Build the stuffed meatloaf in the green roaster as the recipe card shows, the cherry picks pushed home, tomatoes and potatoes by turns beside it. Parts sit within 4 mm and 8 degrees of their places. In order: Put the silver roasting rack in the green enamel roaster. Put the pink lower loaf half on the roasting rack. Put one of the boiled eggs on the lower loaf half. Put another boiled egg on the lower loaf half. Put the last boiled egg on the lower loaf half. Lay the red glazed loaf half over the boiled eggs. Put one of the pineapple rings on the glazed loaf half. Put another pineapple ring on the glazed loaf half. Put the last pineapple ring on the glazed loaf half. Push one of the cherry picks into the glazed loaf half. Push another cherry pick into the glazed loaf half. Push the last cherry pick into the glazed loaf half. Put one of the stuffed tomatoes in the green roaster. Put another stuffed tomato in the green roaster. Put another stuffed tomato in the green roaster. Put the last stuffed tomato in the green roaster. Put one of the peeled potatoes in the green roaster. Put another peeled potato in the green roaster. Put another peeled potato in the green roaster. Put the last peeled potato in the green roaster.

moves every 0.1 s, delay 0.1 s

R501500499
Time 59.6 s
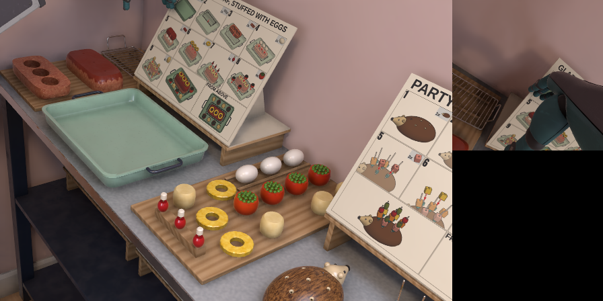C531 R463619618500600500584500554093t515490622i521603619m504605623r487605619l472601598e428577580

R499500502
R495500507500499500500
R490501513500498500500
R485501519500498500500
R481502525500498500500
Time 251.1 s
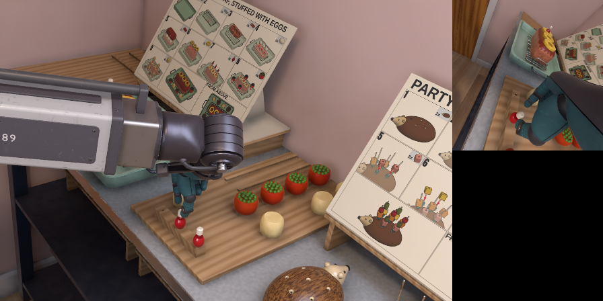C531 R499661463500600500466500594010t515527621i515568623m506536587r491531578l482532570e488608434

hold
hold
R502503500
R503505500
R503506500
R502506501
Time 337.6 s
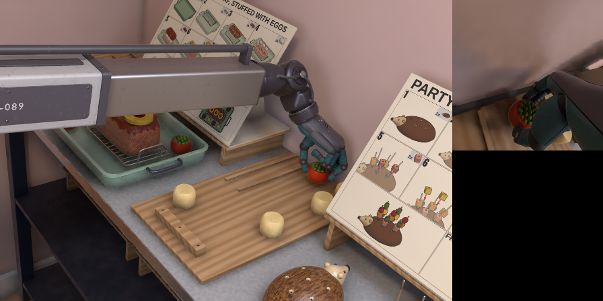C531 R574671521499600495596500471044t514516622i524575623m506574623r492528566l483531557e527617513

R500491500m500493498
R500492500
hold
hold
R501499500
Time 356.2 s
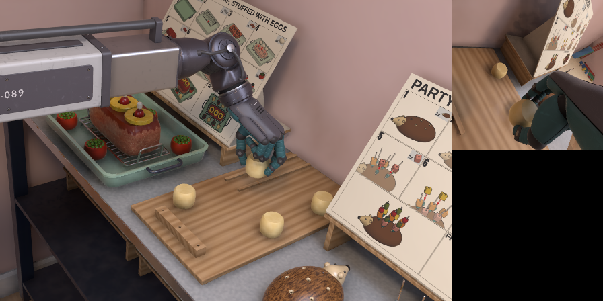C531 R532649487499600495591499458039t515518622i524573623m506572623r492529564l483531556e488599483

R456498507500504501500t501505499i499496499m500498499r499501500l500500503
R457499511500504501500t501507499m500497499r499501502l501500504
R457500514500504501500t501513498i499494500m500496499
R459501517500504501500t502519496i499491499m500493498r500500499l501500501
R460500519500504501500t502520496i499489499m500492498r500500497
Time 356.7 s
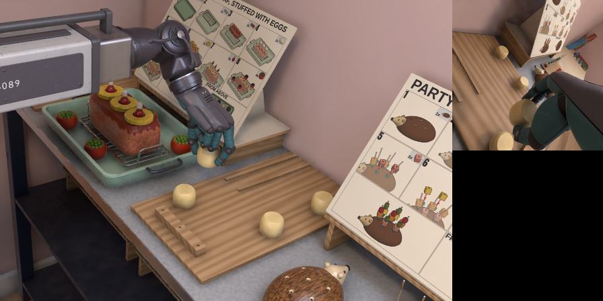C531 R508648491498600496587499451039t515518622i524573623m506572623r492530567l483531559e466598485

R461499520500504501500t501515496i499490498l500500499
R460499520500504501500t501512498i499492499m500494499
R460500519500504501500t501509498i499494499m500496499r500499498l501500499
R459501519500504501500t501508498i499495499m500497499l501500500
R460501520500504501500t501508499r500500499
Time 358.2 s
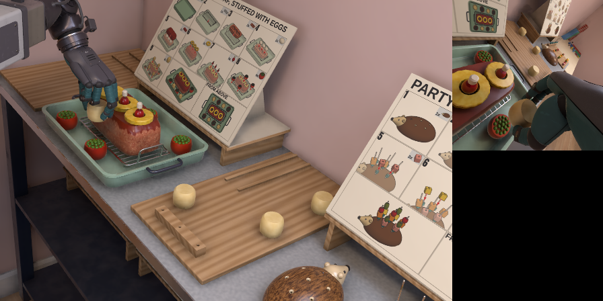C531 R447650528498600495584499446040t515518622i524573623m507572623r492529565l483531558e418599517

R478509529501496501500t502519496i499490499m499492498r499500499l501500501
R484515524501497501500t501515497i499491499m500493498r500500497l501500499
R489521518501497500500t501510498i499493499m500495499
R494524511t500507499i499495499m500497499
R497524505t500505499m500498499l501500501
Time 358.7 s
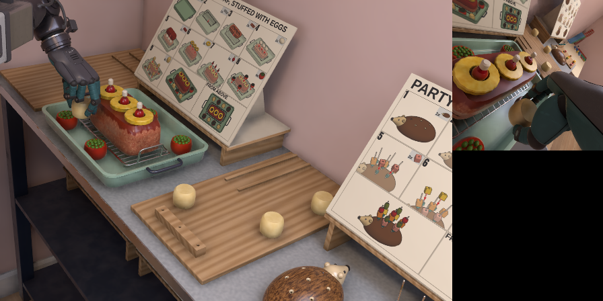C531 R437657540498600495587499451039t515519622i524573623m506572623r492529565l483531558e408605528

R500522501500500501500t500504499i499496499r499500501l500500503
R501520500t501506499r499500502l500500504
R502516500t501512498i500495499m500496499
R502513500t502518496i499492499m500494498r500500498l501501500
R501509500t502520495i499490499m500492498l501501498
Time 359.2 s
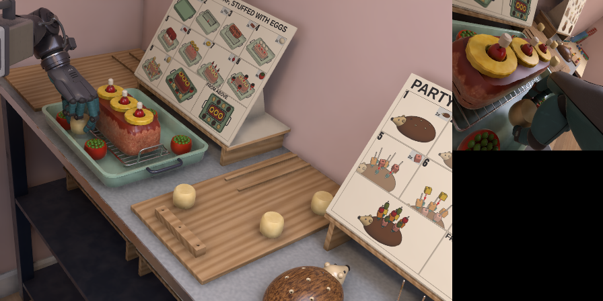C531 R436669542498600495587500451040t515518622i524573623m506572623r492529568l482530560e407614530

R501506500r500500496
Rt501517497l501500499
Rt501514497i499491498m500493498r500500497l501500499
Rt501512498i499492499m500494499
Rt501510498i499494499m500496499
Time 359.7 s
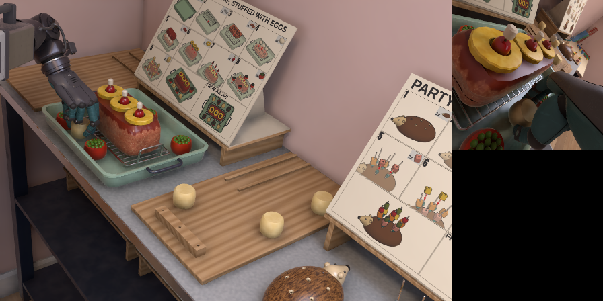C531 R436671542498600495587500451039t515519622i524573623m507572623r492529564l483531557e407617530

R501500499t501509498
R501503499
R500505499t501509499i499495500m500497499
R500506499t501513498i499494500m500496499
R501505500t501514497i499493499m499495498
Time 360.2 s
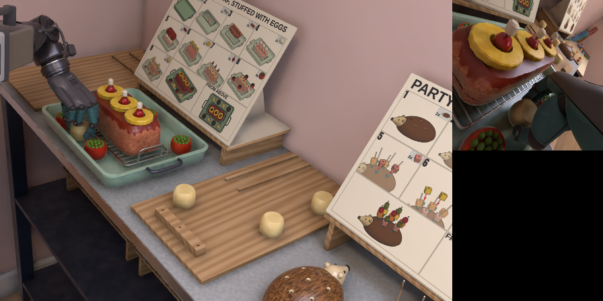C531 R436672542498600495587500451040t515518622i524573623m507572623r492529564l483531557e407618530

R501505500t501510498m499495499
R501504499t501506499i500495499m500497499r499500499l501500501
R501503499t500505499r499501501l501500503
Rt501508499
R502501500t501512498i499494499m500496499l501500502
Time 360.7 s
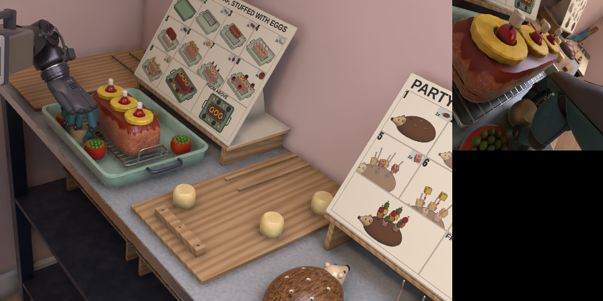C531 R436675541498600495587500451040t515517622i524573623m506572623r492529565l483531558e407620530

Rt501513497r500500498l501500500
Ri499493499
Rt501513498m500495499l501500499
Rt501510498i499494499m500496499
Rt500503500i500498500m500499500r499500500l500500501
Rt500499500i500501500m500501500r500500501l500500501
hold
Rt500499500i500501500m500501500
Ri500501500m500501500
Rt500497500i500503500m500503500
Rt500495500i500506500m500507500r500500503l500500504
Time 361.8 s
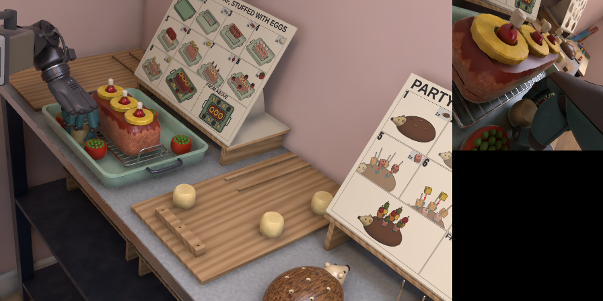C531 R436675541498600495587500451044t515516622i524575623m506574623r492529566l483531558e407620530

Rt500497500m500507500r499501507
Rt500499500r499501507l500501508
Rt500501500r499501507l500501505
Ri500501500r500501503l500500505
Rr500501503l500500504
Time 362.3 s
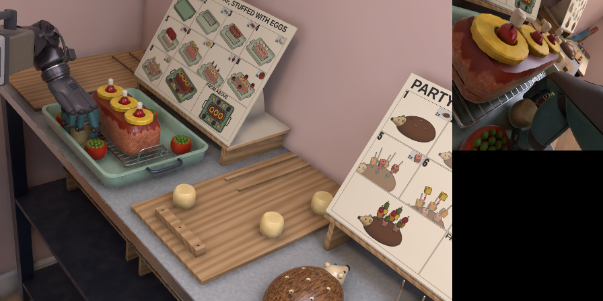C531 R436675541498600495587500451053t515513622i524581623m507581623r491530574l482531565e407620530

Rr500501502l500501504
Rr500500502
R501499500r500500501l500501502
R501497500
R500495500
R500493499
R500491499
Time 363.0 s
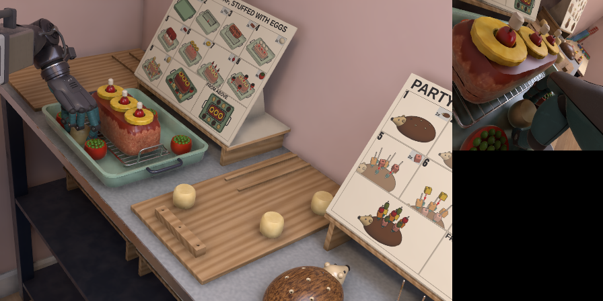C531 R436674542498600495587500451053t515514622i524581623m507581623r491531578l482532570e407619530

R500488499
R500485500
R501482500
R502481500
R502481500
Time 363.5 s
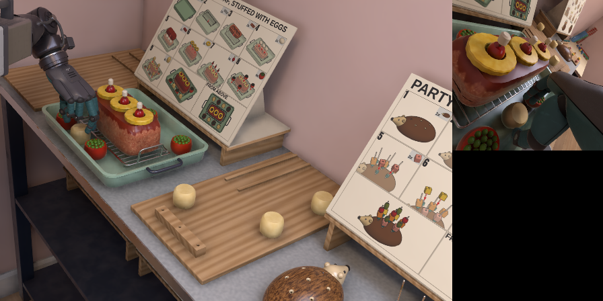C531 R435667541498600495587500451053t515514622i524581623m507581623r491531578l482532570e406613529

R502483500
R502490499
hold
R501500500
hold
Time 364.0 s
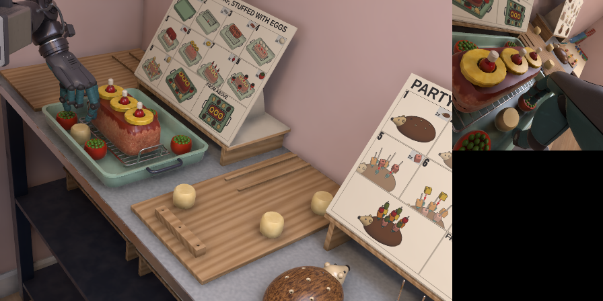C531 R435660541498600495587500451053t515514622i524581623m507581623r491531578l482532570e407608529

hold
hold
R505493494500501500500t500497500i500503500m500503500
R510487488500502500500
R515482482500503500500i500502500
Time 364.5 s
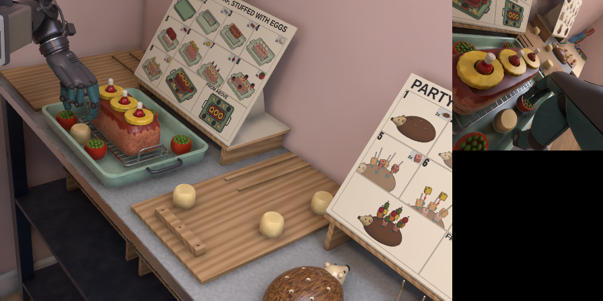C531 R436658540498600495587500450056t515512622i524583623m507583623r491531578l482532570e407607529

R519479477500504500500
R526482471500504500500
R532486467500503500500
R535491464500503500500
R536494463499503500500
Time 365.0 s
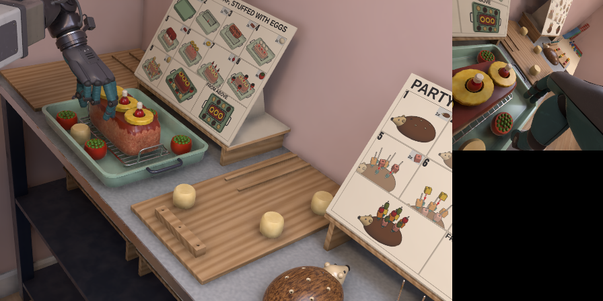C531 R449649526497600496584501445058t515511622i524584623m507584623r491531578l482532570e417599518

R537497464499504500500
R538499466
R540500468500503499500
R542500469
R543499471500499499500
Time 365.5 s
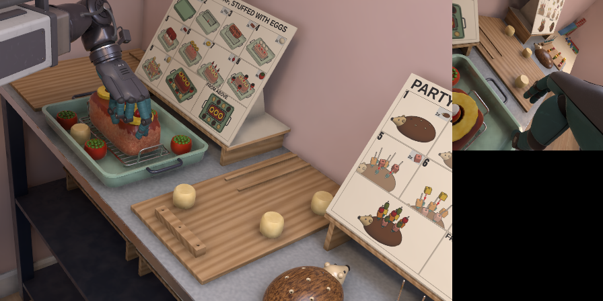C531 R470648509496600496580501440058t515511622i524584623m507584623r491531578l482532570e434598503

R544499473500497499500
R545499475499497499500
R547500477499497499500
R548501479500496499500
R548502480500496499500
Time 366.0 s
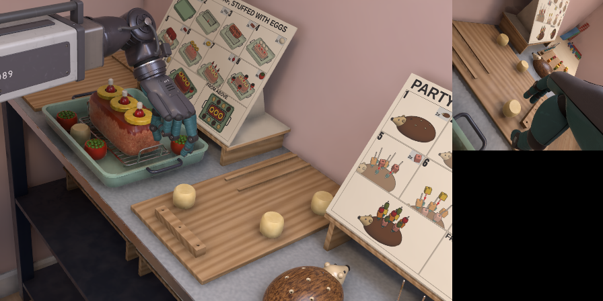C531 R494648496496600496583501444058t515511622i524584623m507584623r491531578l482532570e452597492

R548502480500496499500
R548502481500496499500
R550502483500496499500
R551503485500496499500
R552503489500496499500
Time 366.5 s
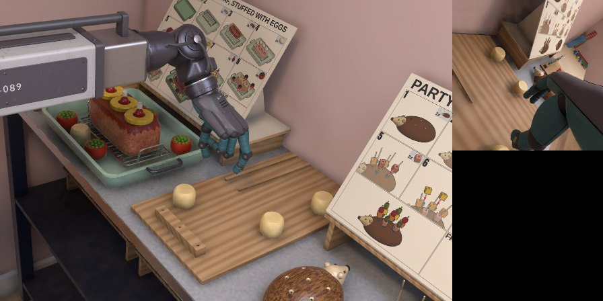C531 R517649487497600496586501450058t515511622i524584623m507584623r491531578l482532570e473598484

R552504494500496499500
R552505500500495499500
R551507504500495499500
R548507508500495499500
R544507512500496499500
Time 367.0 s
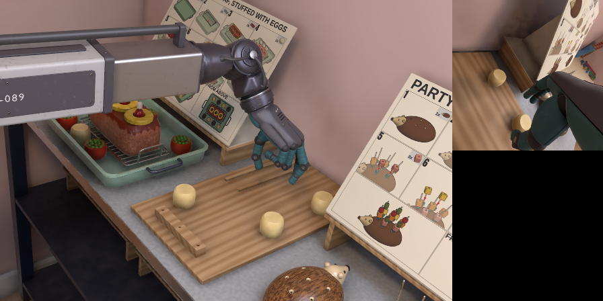C531 R544651486497600495590501457058t515511622i524584623m507584623r491531578l482532570e497600483

R540506512500496499500
R538506510500496499500
R534509508500496499500
R530513508500496499500
R522518506
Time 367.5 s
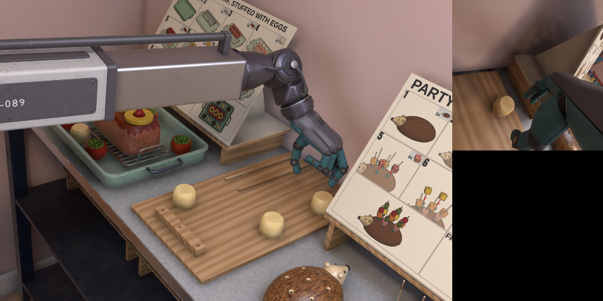C531 R566655492498600495593500464058t515511622i524584623m507584623r491531578l482532570e516603488

R515522503
R508523500501500500500
R504522499
R502520499
R502516500
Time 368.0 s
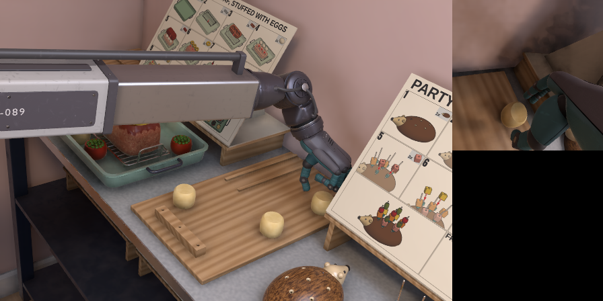C531 R571667493498600495594500465058t515511622i524584623m507584623r491531578l482532570e523613489

R502513501
R501511501
R500508500
R501505500
R501503500
